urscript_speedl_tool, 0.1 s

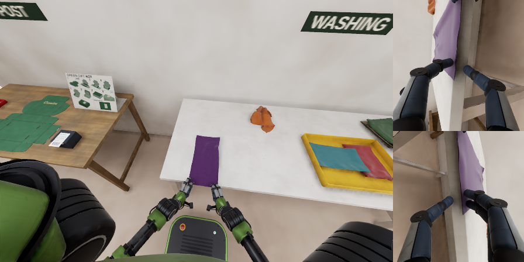R 103 866 232, -26 37 89, 5 -91 40, 20, tips 0 -18 146, 12 18 147, -12 21 147. L -36 864 250, 48 37 79, -5 92 -39, 31, tips 0 17 146, 12 -18 147, -12 -45 147. Base. Head 8 52. Camera 861, 0 79 62, 100 0 0

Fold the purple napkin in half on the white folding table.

speedl(in_tool([0.005, 0.027, -0.008, 0.14, 0.00, 0.06]), a=5) # right
rq_move(232) # right
set_thumb([0.000, 0.000, 0.000]) # right
set_index([0.000, 0.000, 0.000]) # right
set_middle([0.000, 0.000, 0.000]) # right
speedl(in_tool([0.000, -0.028, -0.009, -0.15, 0.00, -0.07]), a=5) # left
rq_move(206) # left
set_thumb([0.000, -0.014, 0.001]) # left
set_index([0.000, 0.000, 0.000]) # left
set_middle([0.000, 0.000, 0.000]) # left
set_base([0.000, 0.000, 0.00])
set_head([0.00, 0.00])
